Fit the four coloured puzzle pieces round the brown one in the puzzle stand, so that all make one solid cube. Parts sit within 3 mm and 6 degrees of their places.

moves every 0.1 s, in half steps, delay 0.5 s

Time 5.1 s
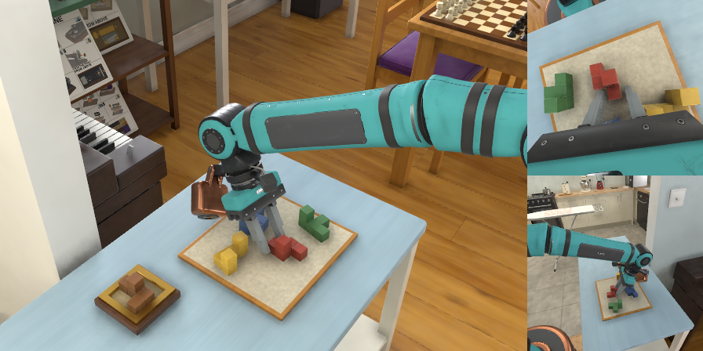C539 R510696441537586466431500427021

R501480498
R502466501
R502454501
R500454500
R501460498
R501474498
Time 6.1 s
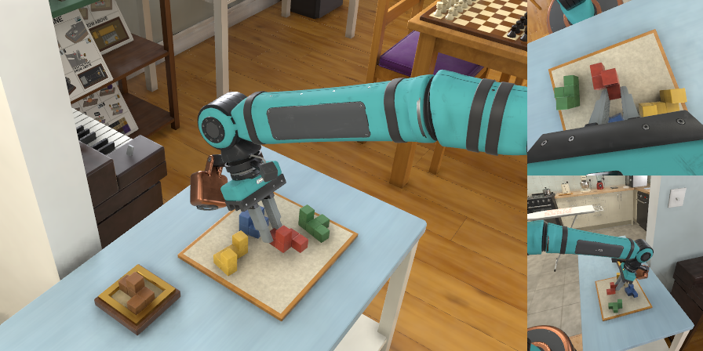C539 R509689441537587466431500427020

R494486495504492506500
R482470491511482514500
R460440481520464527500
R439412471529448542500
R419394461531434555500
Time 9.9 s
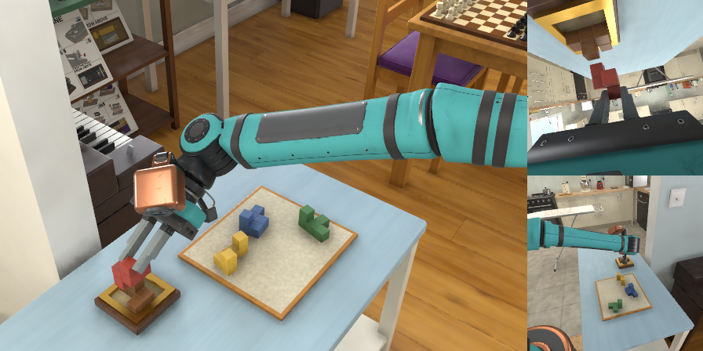C539 R452671403449550430581500441020

R503510499
R502510501
R502512501
R502512501
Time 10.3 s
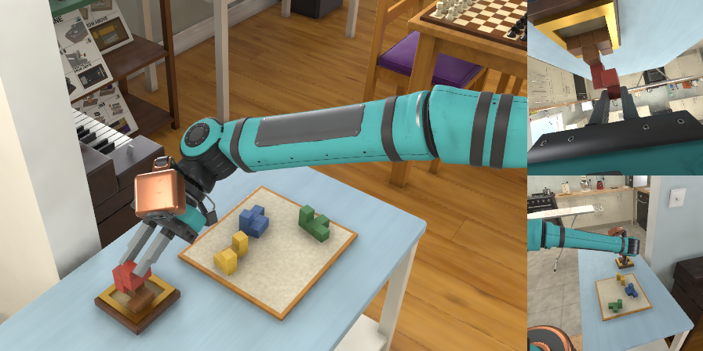C539 R452673403449550430581499441020

R503512499
R503512499
R503512499
R502512501
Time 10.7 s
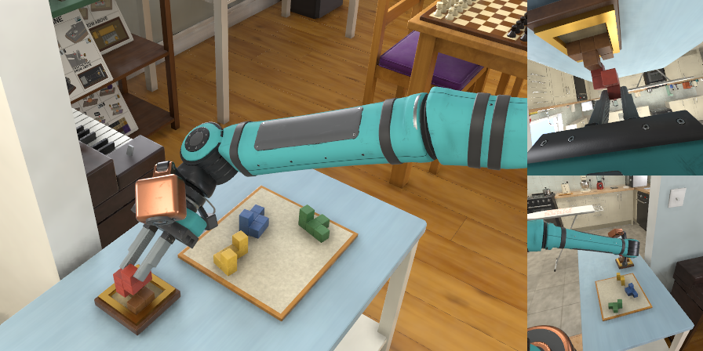C539 R452675403449550430581500441020

R502512501
R502514501
R502514501
R502512501
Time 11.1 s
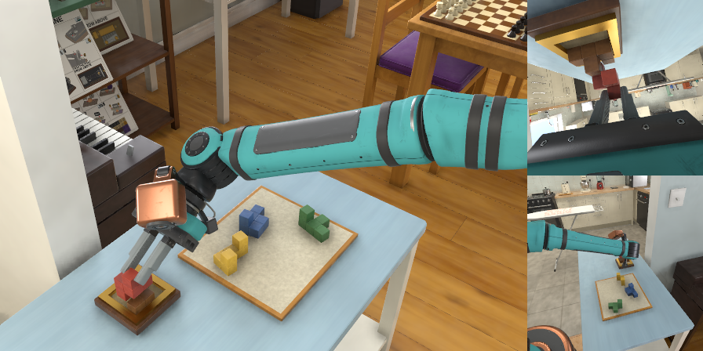C539 R452678403449550430581500441020

R502512501
R502510501
R503508499
R503504499
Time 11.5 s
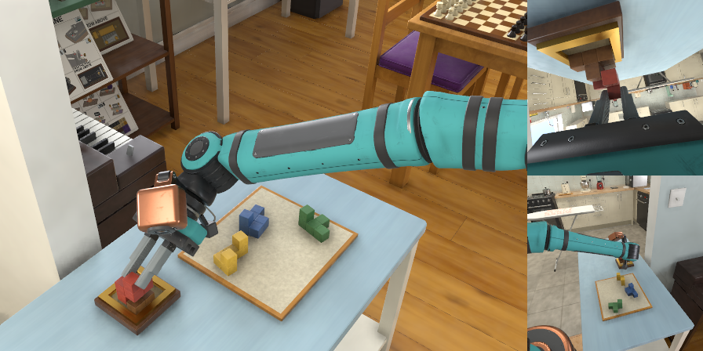C539 R452680403449550430581500441020

R503502499
hold
hold
hold
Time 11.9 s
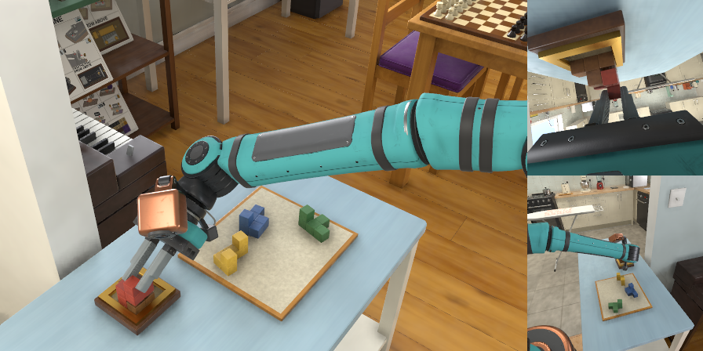C539 R452682404449550430581500441020

R502498501500500500515
R502498501500500500508
hold
hold
hold
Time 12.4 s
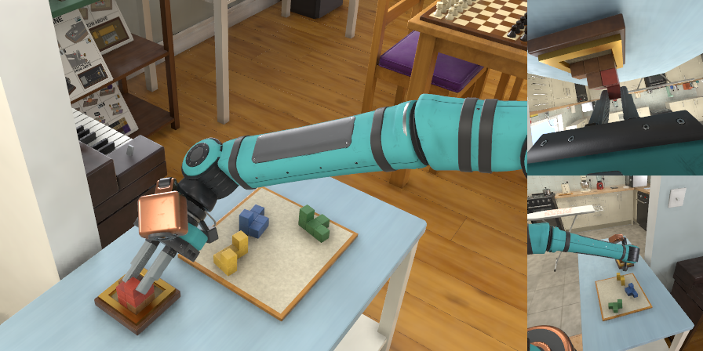C539 R452683403449550430581500441020

hold
R504496502
R508492506
R517486519501502498500
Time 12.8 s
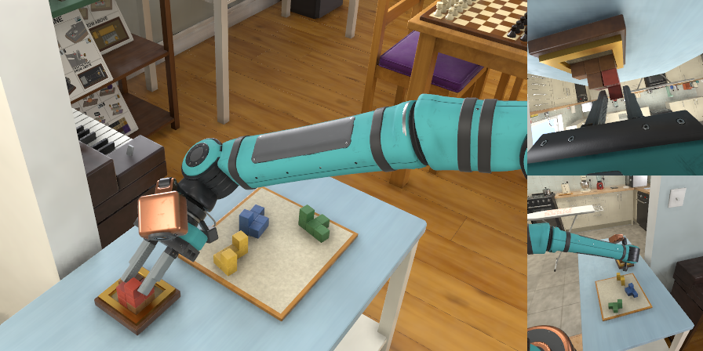C539 R452683404449550430581500441028

R528478533504504497500
R540476550511514492500
R553482565518530484500
R567490578529548472500
R581500590538564458500
R591504598540574448509
R597508604539580441500
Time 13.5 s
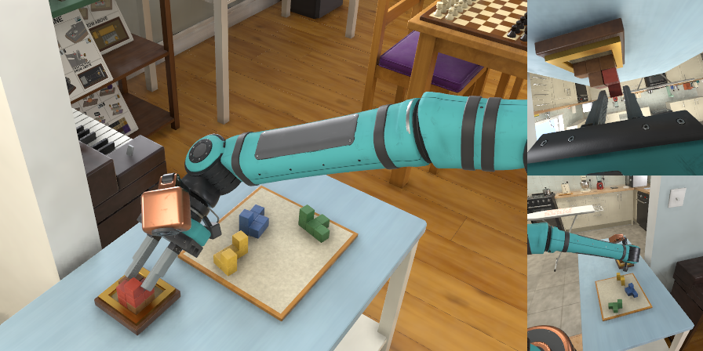C539 R455681407449551431580499440028

R600506605533582436500
R603504604528584431500
R607502602520584430500
R610500599513584426500
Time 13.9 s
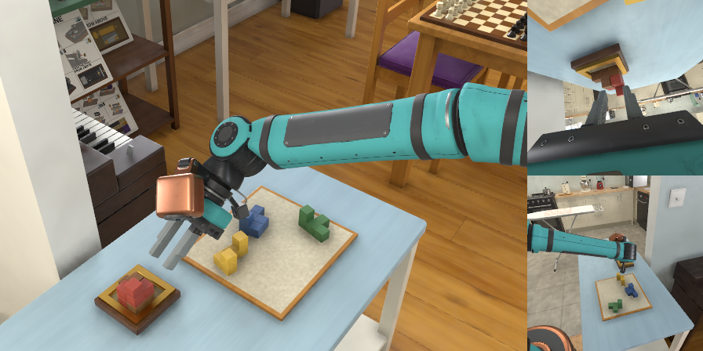C539 R465680419444569454562498422028

R613498593502584426500
R614496590494584424500
R615494584487584425500
R613494578477584427500
